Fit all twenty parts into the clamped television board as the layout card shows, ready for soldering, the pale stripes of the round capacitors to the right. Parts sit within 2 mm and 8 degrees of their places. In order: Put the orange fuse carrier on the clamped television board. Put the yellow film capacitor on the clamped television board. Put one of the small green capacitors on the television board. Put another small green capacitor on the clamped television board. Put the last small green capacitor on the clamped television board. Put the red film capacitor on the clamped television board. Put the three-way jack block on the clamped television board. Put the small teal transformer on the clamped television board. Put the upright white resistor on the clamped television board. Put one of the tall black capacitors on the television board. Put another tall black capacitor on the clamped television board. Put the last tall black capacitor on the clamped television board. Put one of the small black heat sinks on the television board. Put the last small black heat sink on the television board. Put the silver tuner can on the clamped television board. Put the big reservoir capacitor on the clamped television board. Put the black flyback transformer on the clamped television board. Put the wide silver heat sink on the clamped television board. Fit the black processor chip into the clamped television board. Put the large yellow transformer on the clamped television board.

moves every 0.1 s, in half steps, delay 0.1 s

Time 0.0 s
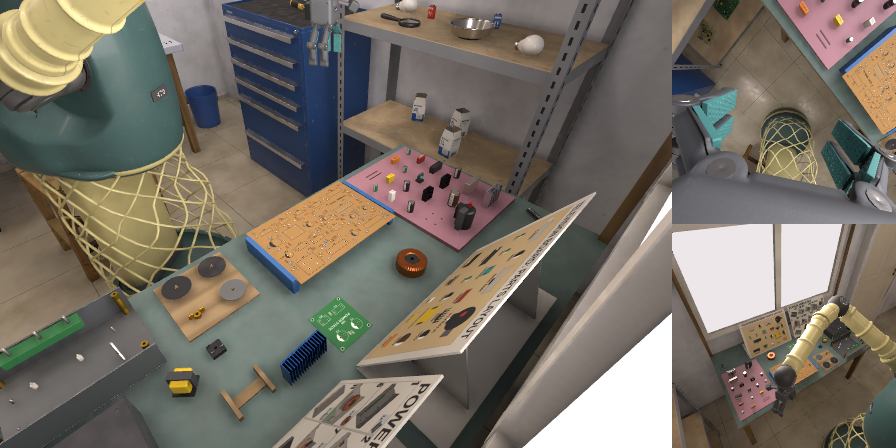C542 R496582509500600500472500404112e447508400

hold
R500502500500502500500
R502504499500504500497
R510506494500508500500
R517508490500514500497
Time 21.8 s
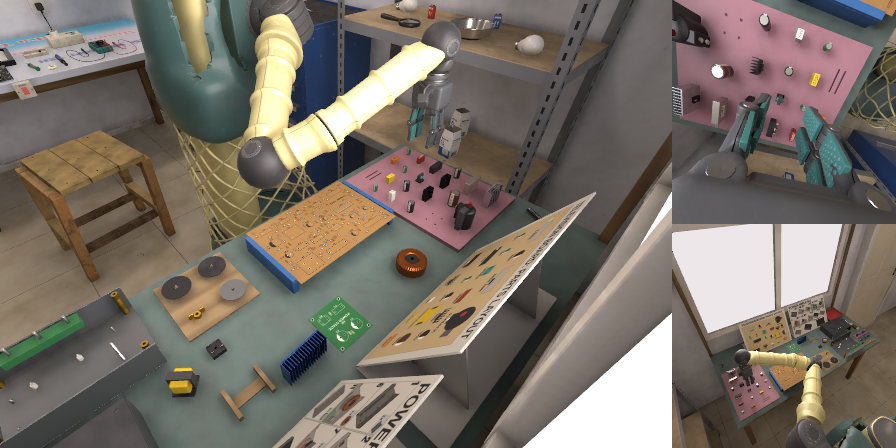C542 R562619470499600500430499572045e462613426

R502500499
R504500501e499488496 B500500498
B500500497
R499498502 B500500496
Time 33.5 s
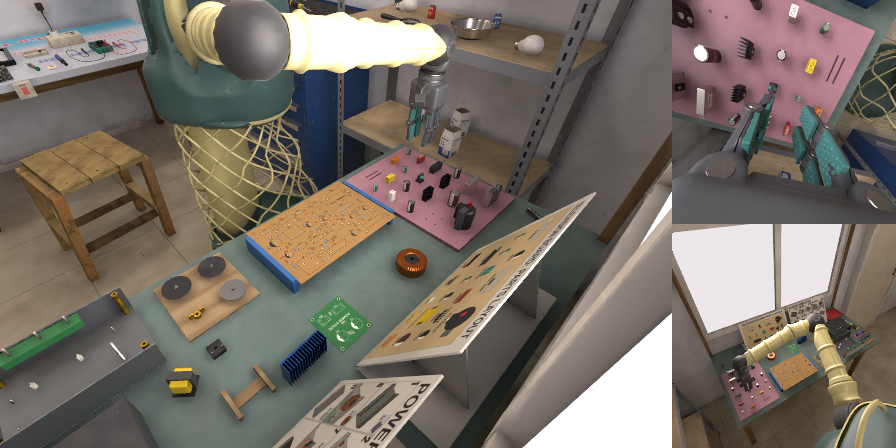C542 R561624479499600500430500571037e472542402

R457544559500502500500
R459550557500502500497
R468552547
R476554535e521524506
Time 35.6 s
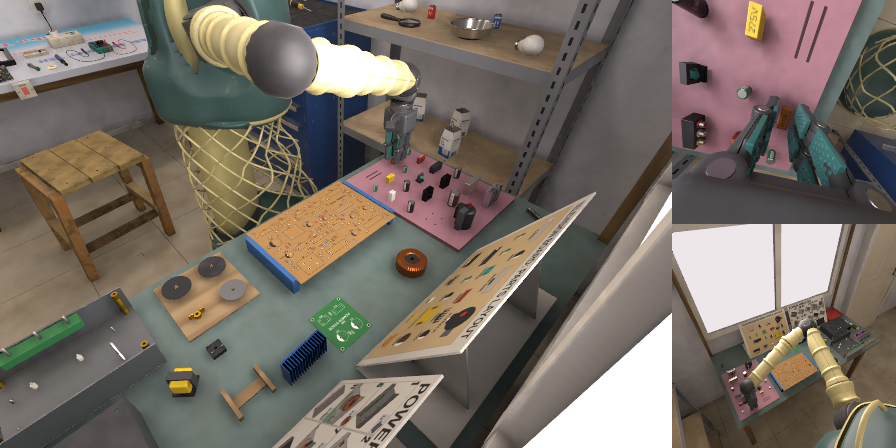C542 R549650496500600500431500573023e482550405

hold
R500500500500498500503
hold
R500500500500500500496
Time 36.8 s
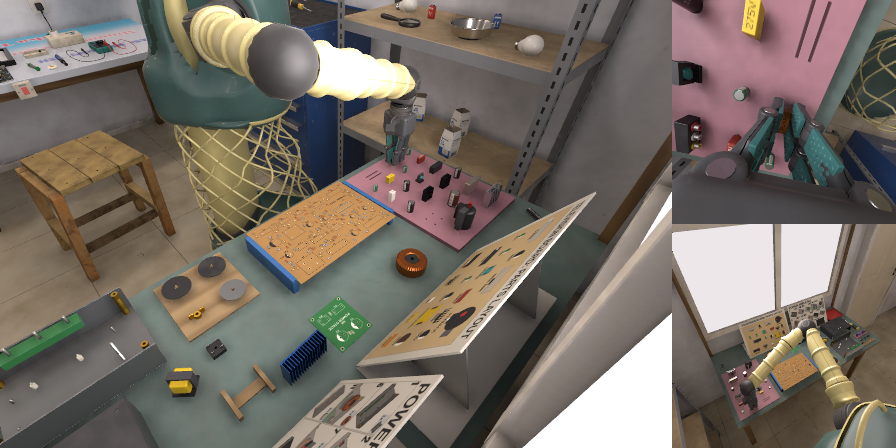C542 R549651496500600500431500572013e482551405

R502500501500500500495
hold
hold
hold
R500492500
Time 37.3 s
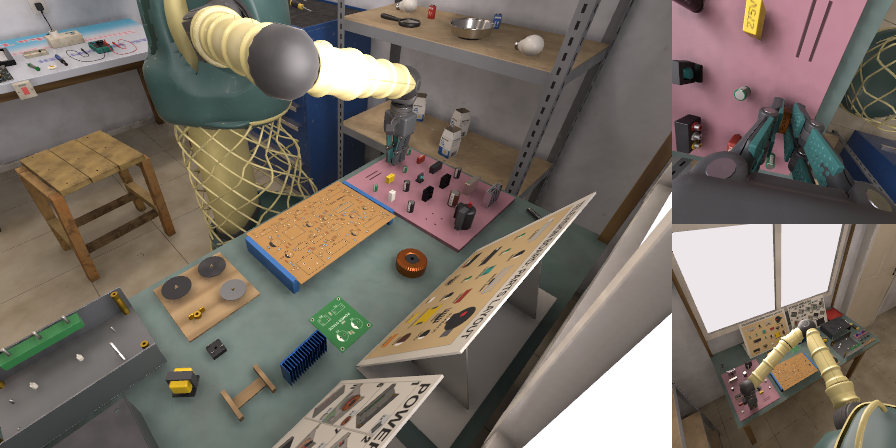C542 R549651496500600500431500572012e482551405

R500484500
R499476498
R495470495e486494492
R492464492
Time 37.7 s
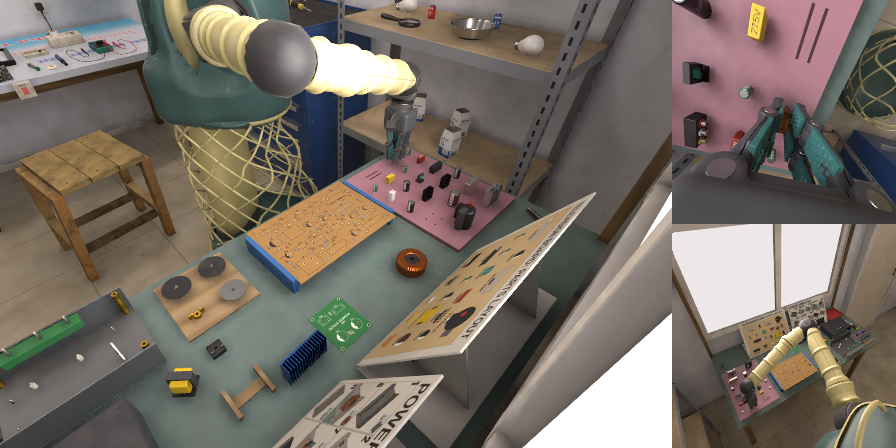C542 R549648495500600500431500572012e481549405

R489464489
R490472491
R493482496
R496492499
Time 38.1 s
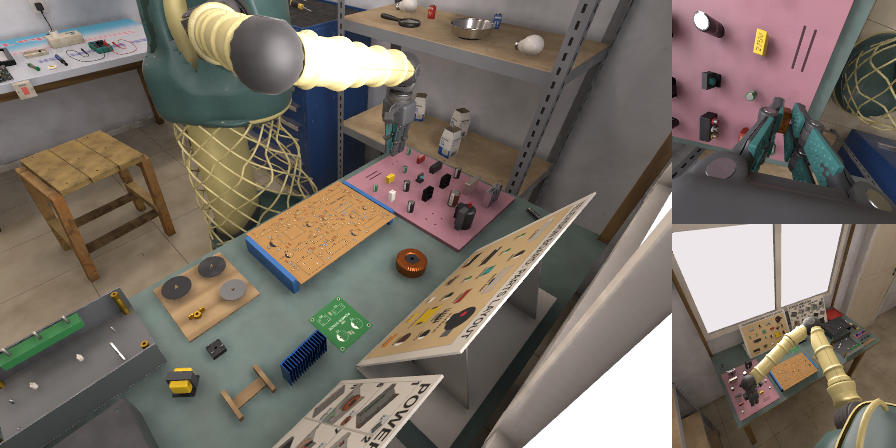C542 R547641493500600500431500572012e476547402

hold
hold
R495498496
R486496490
R475492478
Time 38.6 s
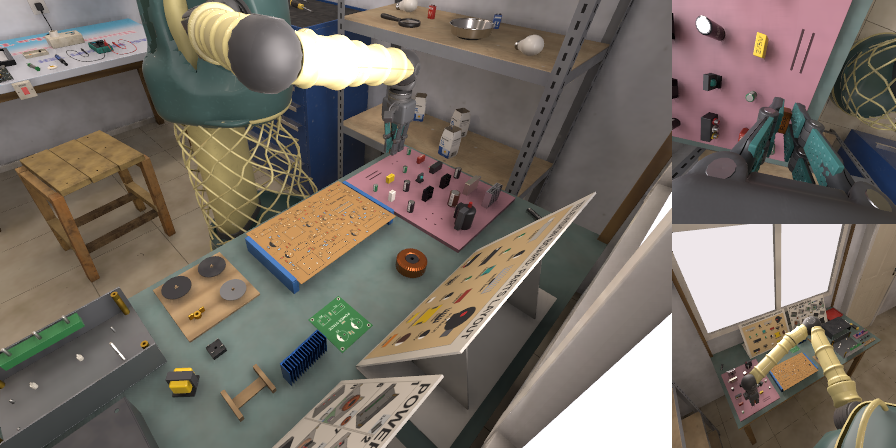C542 R546640492500600500431500572012e475547402

R466490466
R455488454
R445486445
R439482437
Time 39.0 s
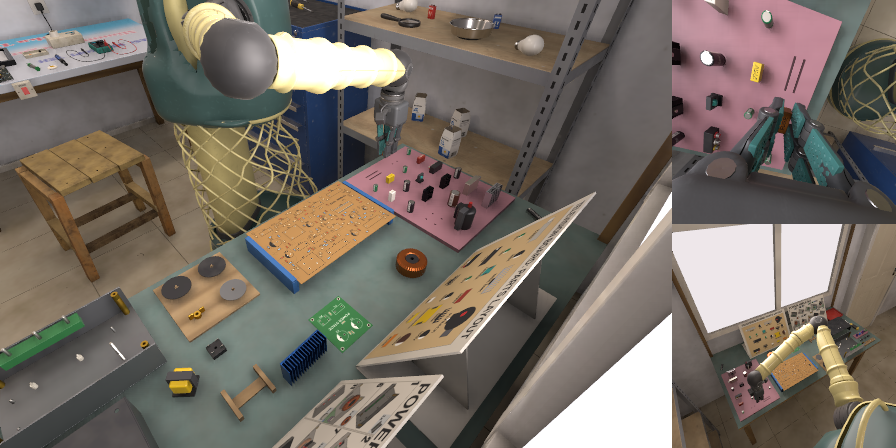C542 R539638485500600500431500572012e464548397

R433484434499500502500
R428488432e379534472
R426494431
R428498432
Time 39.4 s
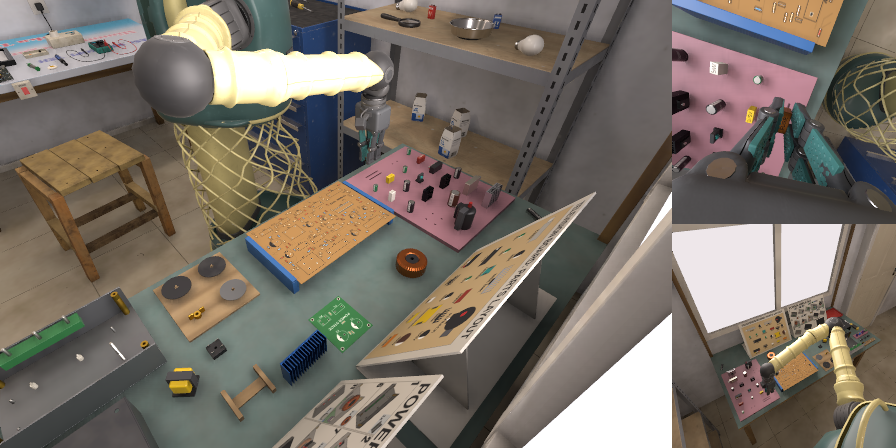C542 R525635471500600501431500572012e439553390

R430500433
R428500432
R426500430
R426500430
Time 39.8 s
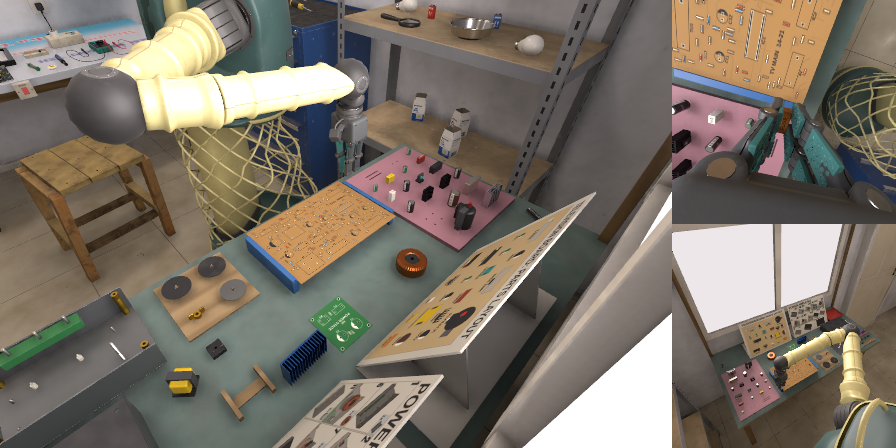C542 R509635456500600501431500572012e410563388

R428500430
R428498432
R425496433
R428496432e394550543
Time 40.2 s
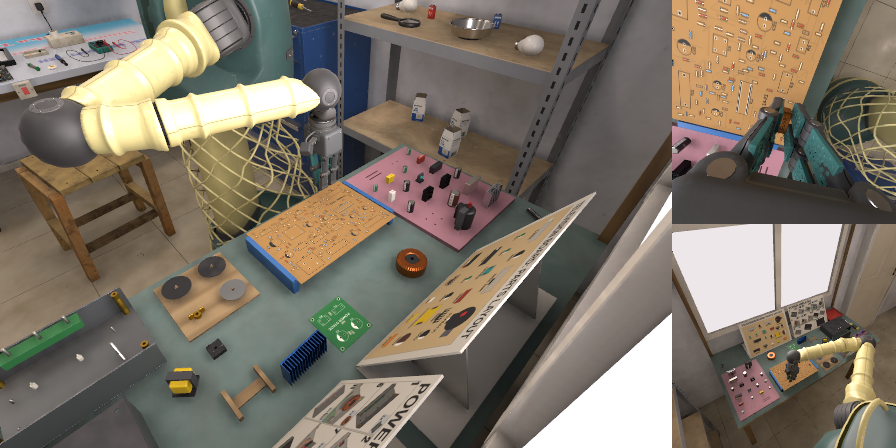C542 R494635441500600501431500572012e382578394

R430498431
R430500431
R431500433
R436500439
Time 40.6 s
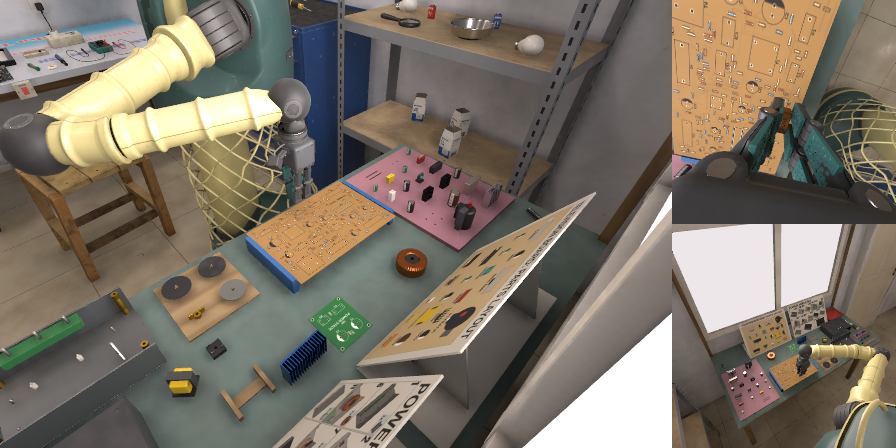C542 R478635427500600501431500572012e360589404

R447500446
R458504457
R465510468
R470518473
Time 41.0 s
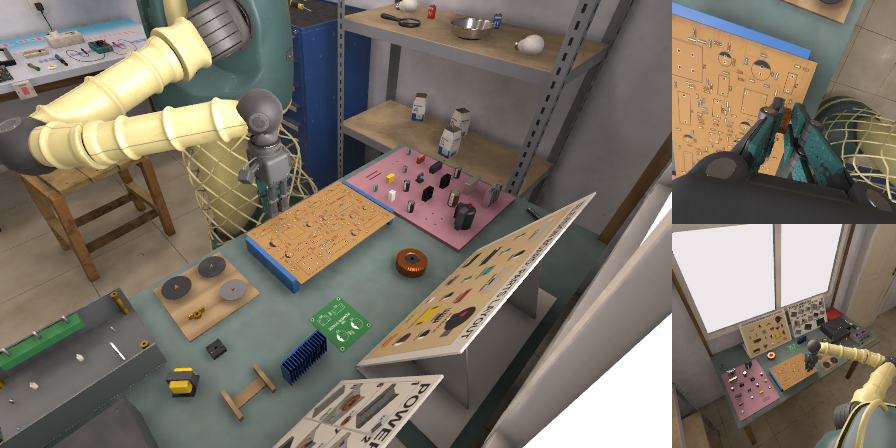C542 R466635415500600501431500572012e347595413

R476522475
R483520481
R489514489
hold
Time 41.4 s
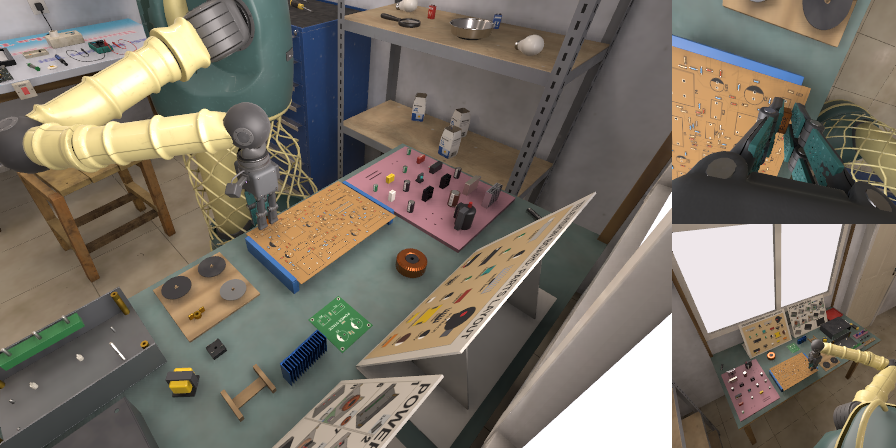C542 R461639410500600500431500572012e342596418

R498500499
hold
hold
R502504501
R502508501
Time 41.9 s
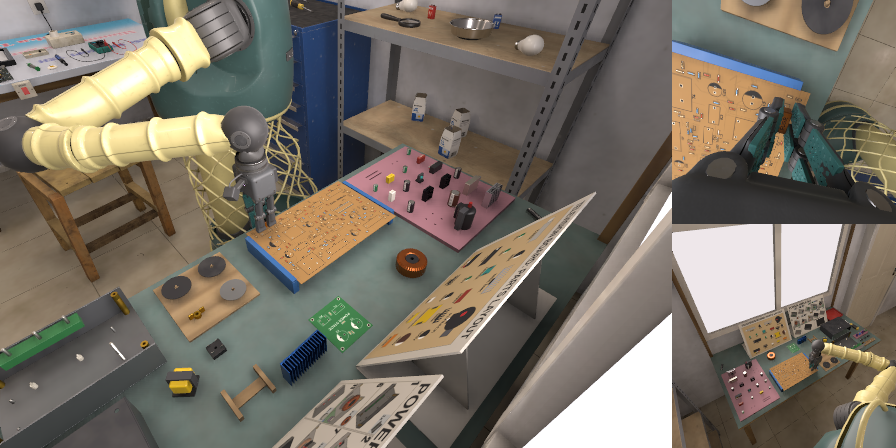C542 R460640409500600500431500572012e341596418

R502510499
R502508499
R502504501
hold
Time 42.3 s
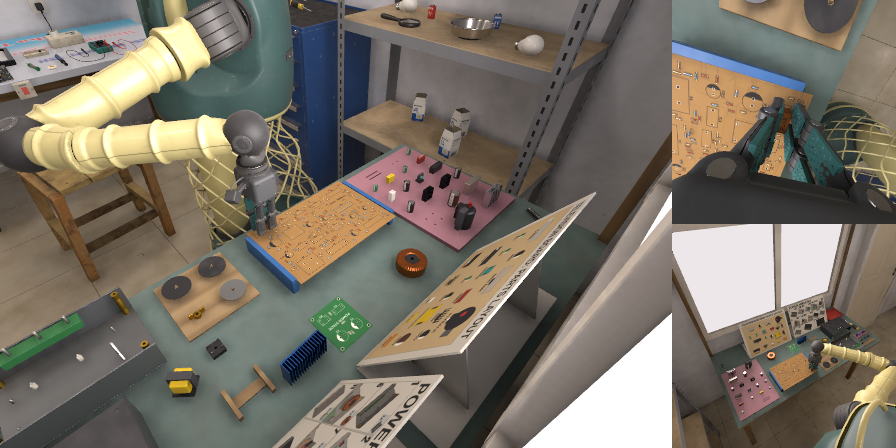C542 R461642408500600500431500572012e341596418

hold
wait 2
R499502502
R501504502
R502508501498502499500
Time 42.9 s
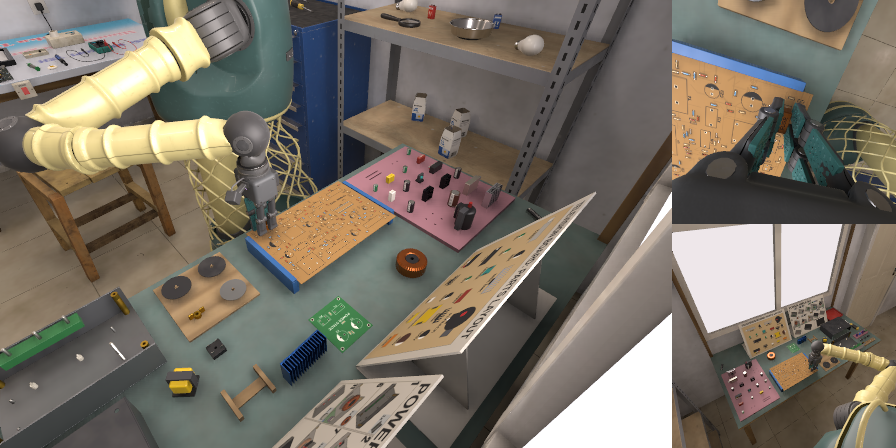C542 R461643409500600500431500572012e341596418

R502508501
R500508500
R500510500
hold
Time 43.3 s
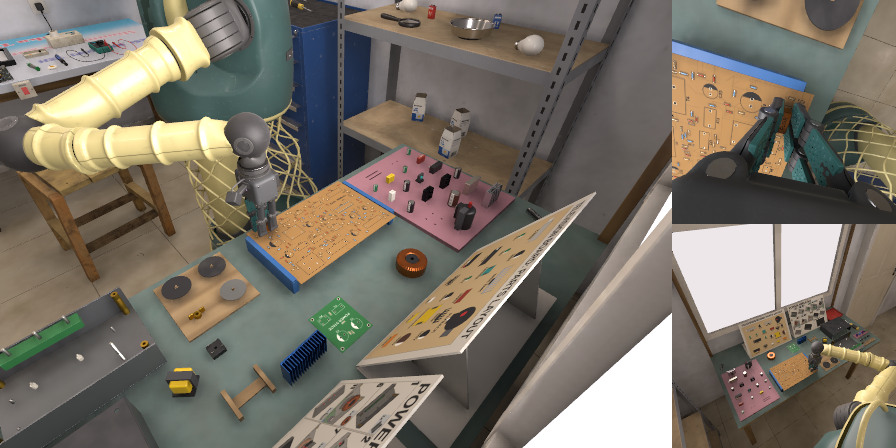C542 R461644409500600500431500573012e341596418

hold
hold
hold
R502504501500500500515
R502504501500500500509
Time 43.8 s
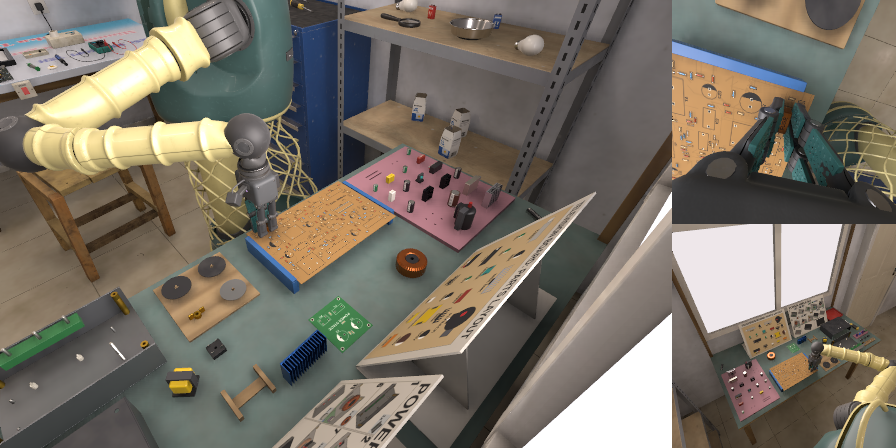C542 R461644409500600500431500573012e341596418

R500502500
hold
hold
hold
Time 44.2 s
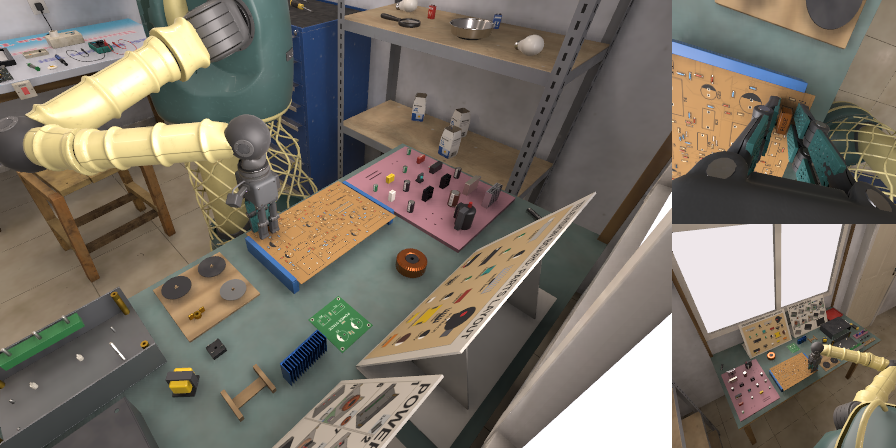C542 R461645409500600500431500573022e341596418

hold
R502492501
R501482502
R501478502
R501478502
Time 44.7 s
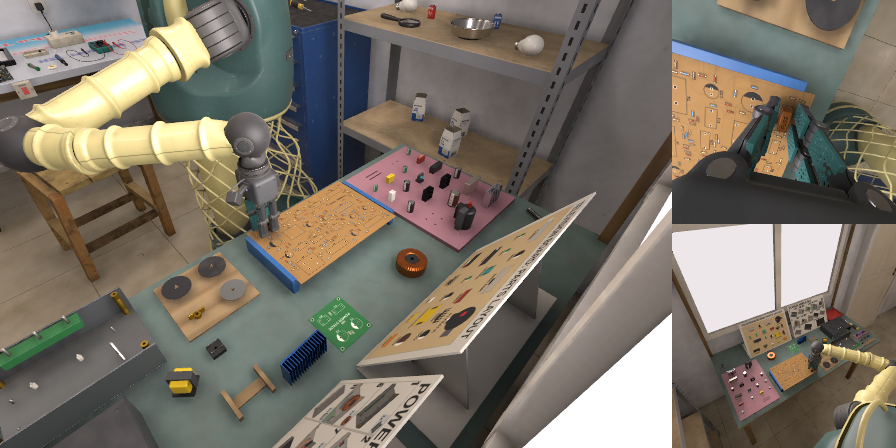C542 R461643409500600499431500573022e341596418

R503476503
R507474506
R519478514
R533484524
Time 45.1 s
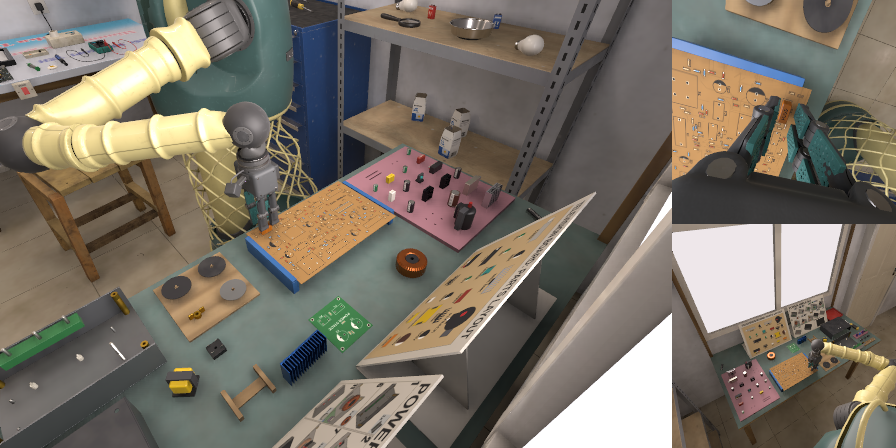C542 R461638409500600500431500573022e342596417

R550492537
R561496548500500500505
R574496556
R580496562
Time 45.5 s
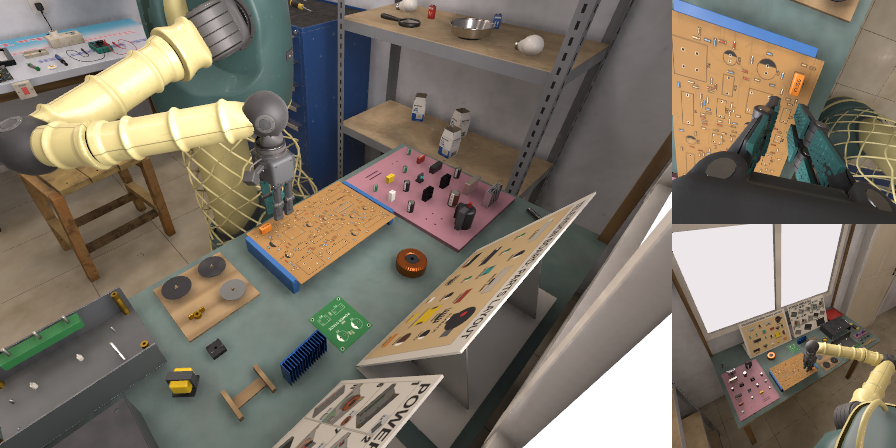C542 R471636417500600499431500573022e352592409

R582498562
R582500562
R586500563
R587500566
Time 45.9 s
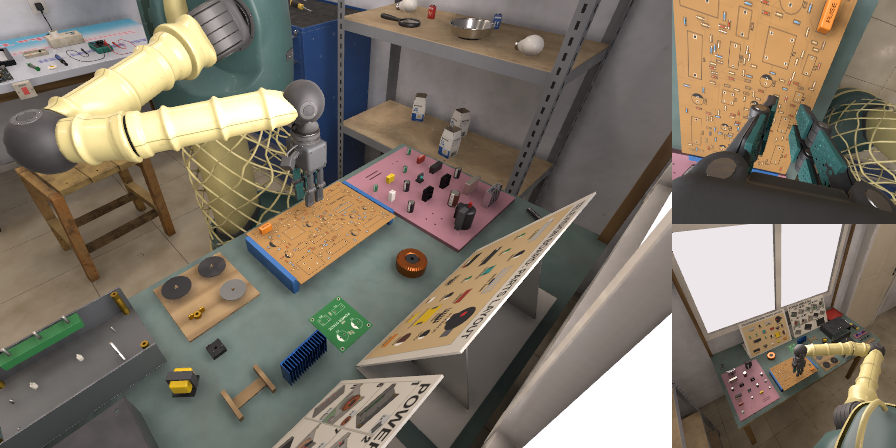C542 R489636430499600499431500573027e373582397

R585500567502500499503
R583498567502500499503
R582500564501500498503
R584500565501500498503
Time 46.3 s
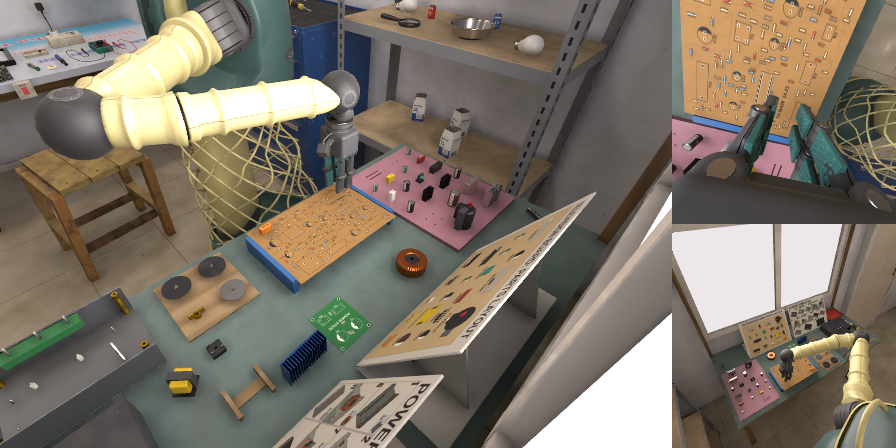C542 R507636444499600500431500573027e401569389

R584498565502500499503
R584496563
R581498560
R576502554
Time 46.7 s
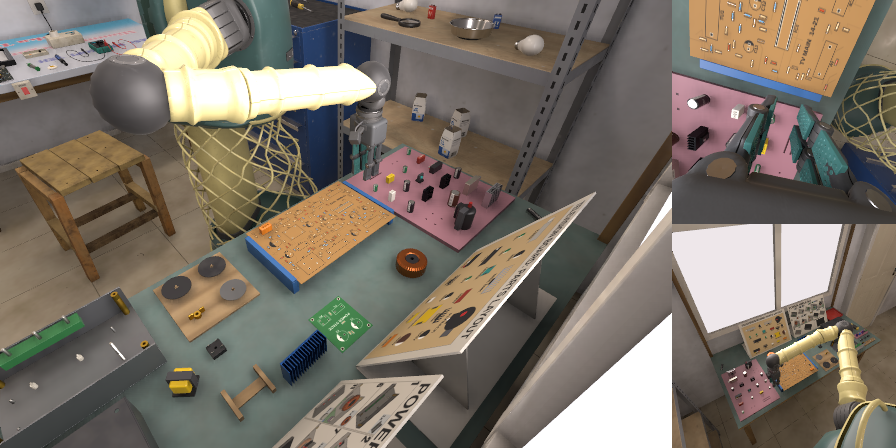C542 R525636458499600500431499573030e429556389

R562504546
R548506536501500498503
R535512524
R522520517501500498495
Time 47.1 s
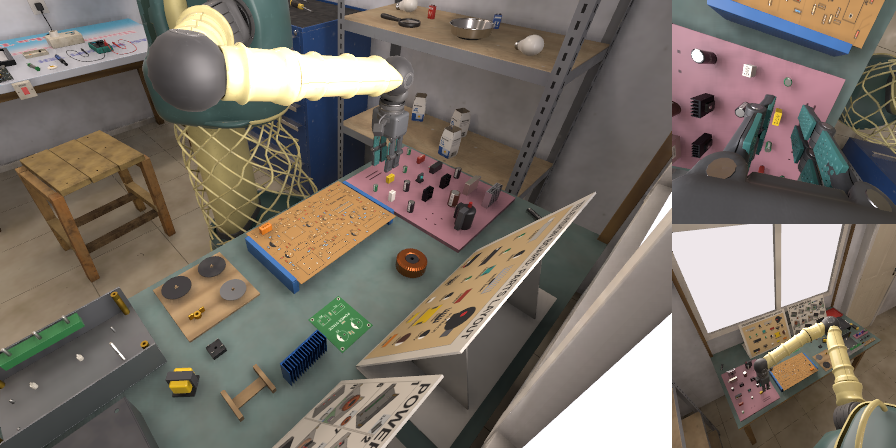C542 R538637467499600500431499573033e449549393

R514530510
R509536507
R505532504
R502520501
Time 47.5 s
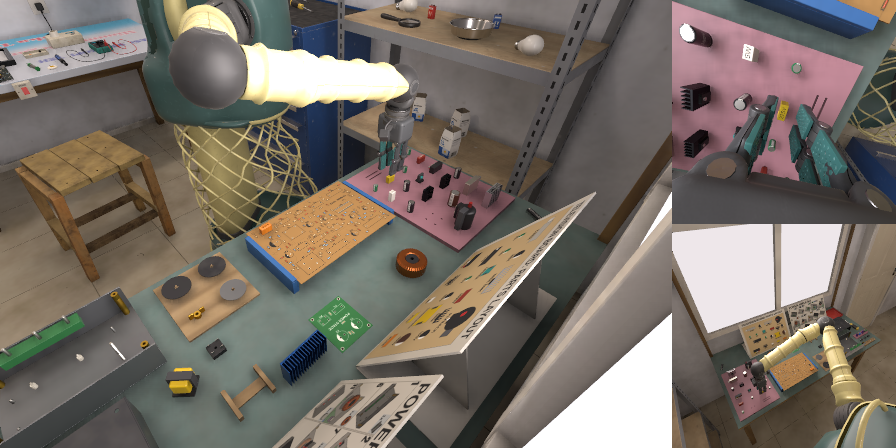C542 R542643470500600500432500573028e456550394

R500510500
hold
hold
hold
